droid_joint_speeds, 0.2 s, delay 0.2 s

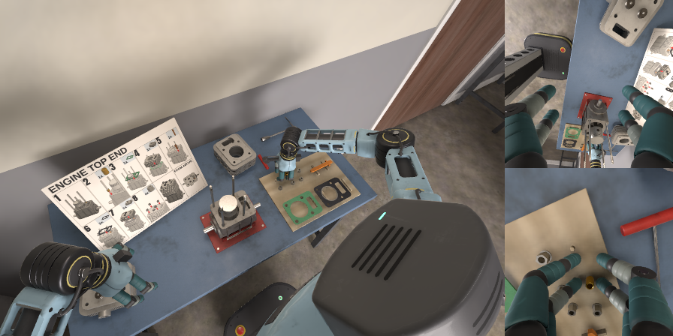R joints 70 54 -97 86 -101 67 -119, 487 -308 15, 0 0 -100, 89 -45 0, 18, tips 19 -17 131, 19 17 131, -19 17 131, -19 -17 131. L joints 92 85 -78 129 -74 92 53, 363 273 282, 3 -20 -98, 99 14 0, 82, tips 19 49 131, 19 -49 131, -19 -49 131, -19 49 131. Torso joints 729. Base. Camera 135 154 923, 41 -35 -84, -58 -81 6

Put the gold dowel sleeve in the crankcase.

[0.00, 0.00, 0.00, 0.00, 0.00, 0.00, 0.00, 0.95, 0.000, 0.012, 0.000, 0.000, -0.012, 0.000, 0.000, -0.012, 0.000, 0.000, 0.012, 0.000, 0.00, 0.00, 0.00, 0.00, 0.00, 0.00, 0.00, 0.26, 0.000, 0.000, 0.000, 0.000, 0.000, 0.000, 0.000, 0.000, 0.000, 0.000, 0.000, 0.000, 0.000, 0.000, 0.000, 0.00]
